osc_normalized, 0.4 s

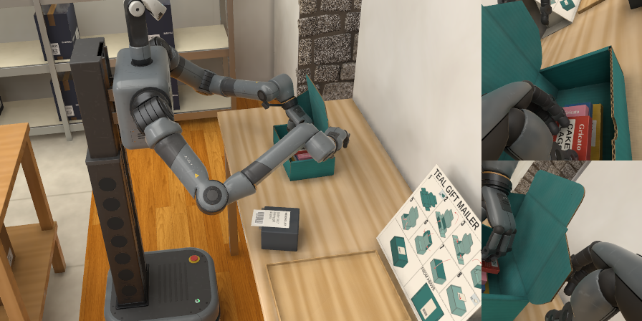R 647 -159 958, 26 39 -88, 49 73 47, 30, tips 17 24 124, 26 70 124, 6 70 125, -15 70 121. L 572 35 867, 0 1 -100, -64 77 1, 30, tips 17 -23 123, 26 -69 124, 6 -70 124, -15 -70 121. Base. Camera 181 -1681 2021, 8 81 -57, 99 -12 -3

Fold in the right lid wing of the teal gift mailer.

[-0.222, 0.196, -0.006, -0.037, 0.047, -0.410, 0.38, 0.000, 0.000, 0.000, 0.000, 0.000, 0.000, 0.000, 0.000, 0.000, 0.000, 0.000, 0.000, 0.000, 0.000, 0.000, 0.000, 0.000, 0.000, 0.35, 0.000, 0.000, 0.000, 0.000, 0.000, 0.000, 0.000, 0.000, 0.000, 0.000, 0.000, 0.000, 0.001, 0.000, -0.001]
